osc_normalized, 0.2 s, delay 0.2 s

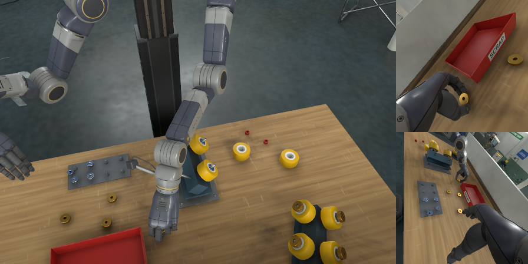R 389 -492 153, 0 1 -100, 71 70 0, 96, tips 15 -12 123, 21 106 124, 4 106 125, -13 107 122, -28 104 102. L 623 -132 18, 0 -1 -100, -91 42 0, 27, tips 15 -24 124, 24 -66 125, 6 -67 125, -10 -40 63, -21 -39 57. Base. Camera 1010 -122 870, -63 16 -76, 25 97 0

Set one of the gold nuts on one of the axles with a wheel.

[0.000, 0.000, 0.000, 0.000, 0.000, 0.000, -1.00, 0.000, 0.000, 0.000, 0.000, 0.000, 0.000, 0.000, 0.000, 0.000, 0.000, 0.000, 0.000, 0.000, 0.000, 0.000, 0.000, 0.000, 0.000, 0.000, 0.000, 0.000, 0.33, 0.000, 0.000, 0.000, -0.001, -0.006, 0.000, 0.000, 0.000, 0.000, 0.000, 0.000, 0.012, -0.002, 0.001, 0.012, 0.000, 0.000, 0.000]
